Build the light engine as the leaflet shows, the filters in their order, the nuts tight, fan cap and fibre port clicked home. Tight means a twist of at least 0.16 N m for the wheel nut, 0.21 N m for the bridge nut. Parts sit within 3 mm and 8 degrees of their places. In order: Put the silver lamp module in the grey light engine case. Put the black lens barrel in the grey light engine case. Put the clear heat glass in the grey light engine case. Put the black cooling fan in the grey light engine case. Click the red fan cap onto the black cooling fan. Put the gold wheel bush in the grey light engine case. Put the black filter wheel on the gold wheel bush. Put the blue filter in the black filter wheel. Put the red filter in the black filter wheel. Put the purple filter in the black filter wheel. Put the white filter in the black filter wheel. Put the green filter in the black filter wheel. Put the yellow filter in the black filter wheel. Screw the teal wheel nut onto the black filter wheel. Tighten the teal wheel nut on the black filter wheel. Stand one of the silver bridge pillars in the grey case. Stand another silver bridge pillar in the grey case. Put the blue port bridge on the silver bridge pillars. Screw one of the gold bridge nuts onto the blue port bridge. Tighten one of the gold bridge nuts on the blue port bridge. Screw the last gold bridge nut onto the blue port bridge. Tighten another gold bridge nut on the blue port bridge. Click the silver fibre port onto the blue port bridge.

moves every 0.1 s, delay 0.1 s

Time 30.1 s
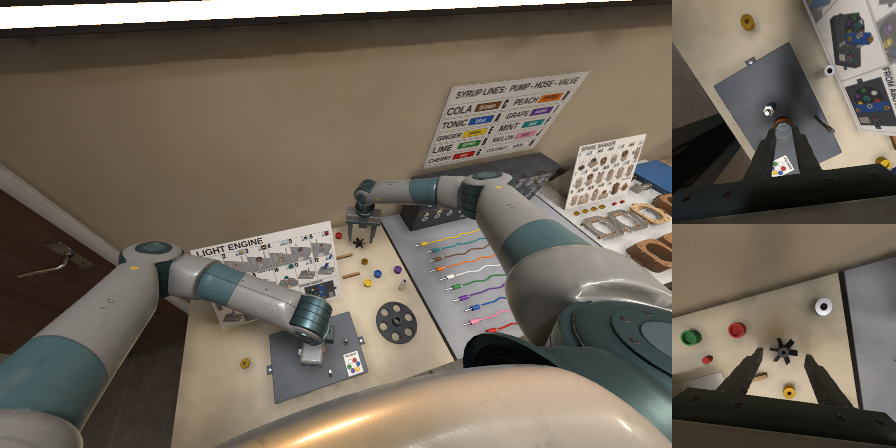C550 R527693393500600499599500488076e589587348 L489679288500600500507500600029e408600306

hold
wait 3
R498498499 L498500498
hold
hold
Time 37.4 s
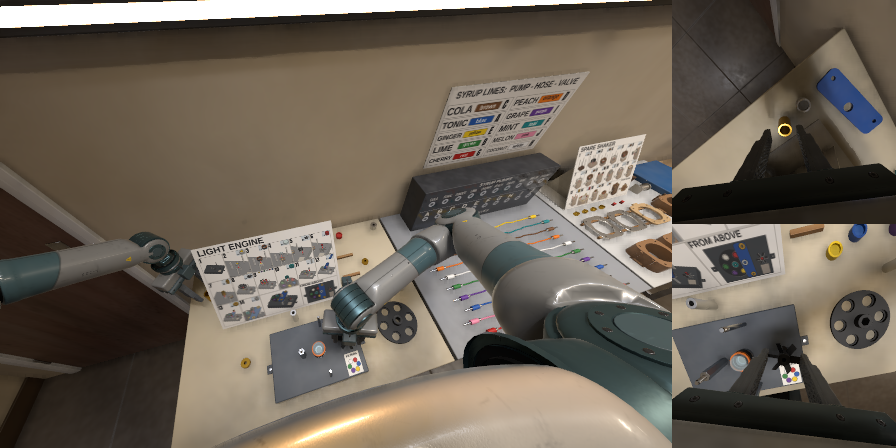C550 R510680294500600500600500493057e581609340 L387687332512599498524500597045e351571269

R500507500
R500507500
R500507500
R500507499
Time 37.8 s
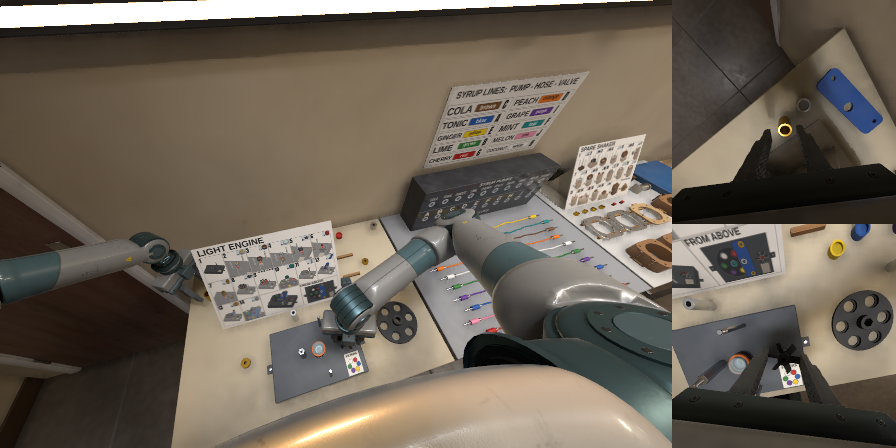C550 R510682294500600500600500493057e581609339 L387687332512599498524500597045e351571269

hold
hold
hold
hold
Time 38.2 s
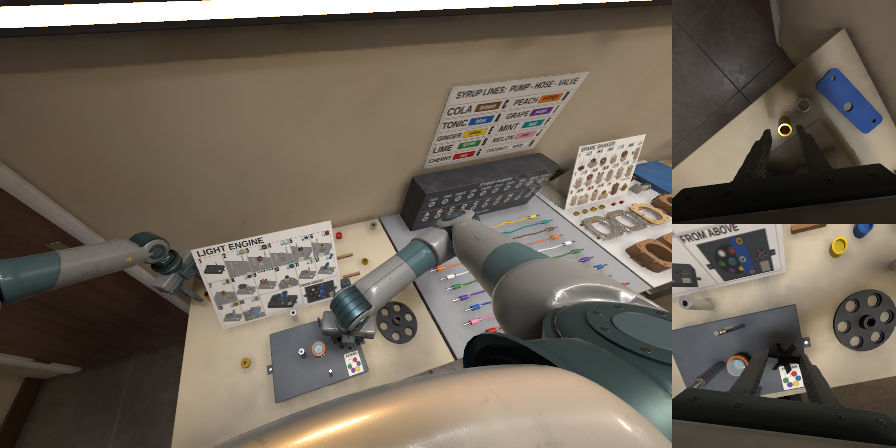C550 R509684294500600500600500493057e581610339 L387687332512599498524500597045e351571269

R501504499
R501509499
R501512499
R501512499
R501508499
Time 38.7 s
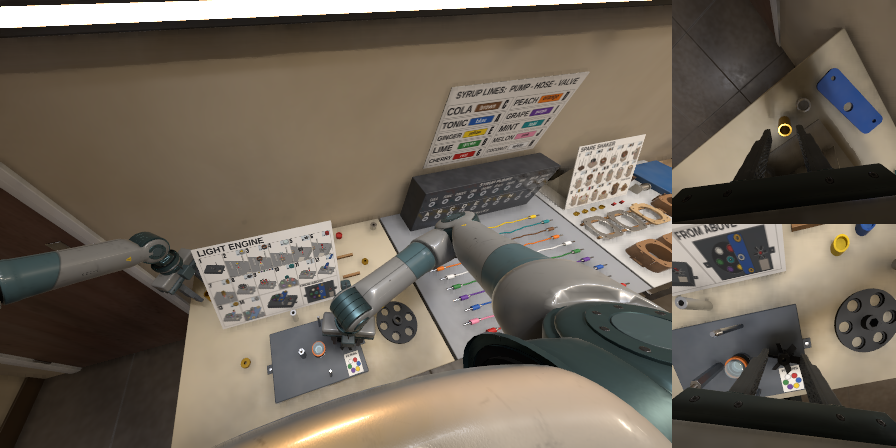C550 R509686294500600500600500493057e581611338 L387687332512599498524500597045e351571269

R501505500500500500515
R501503500500500500508
R501500500
R501492499
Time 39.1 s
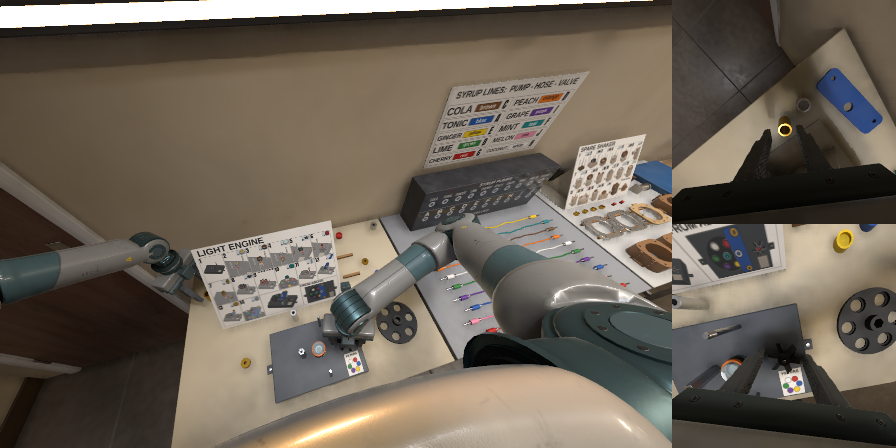C550 R510689294500600500600500493065e581612337 L387687332512599498524500597045e351571269

R501481500
R502466505501498500500
R503456514500497500500
R506456530500494500500
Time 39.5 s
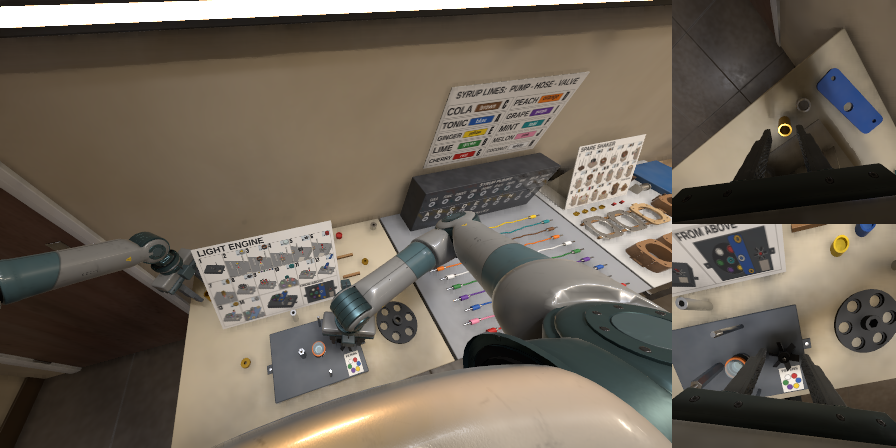C550 R510684294500600500600500494065e581610339 L387687332512599498524500597045e351571269

R508463546500491500493
R511474559500488500500
R512482566500487500500
R513486569500487500500
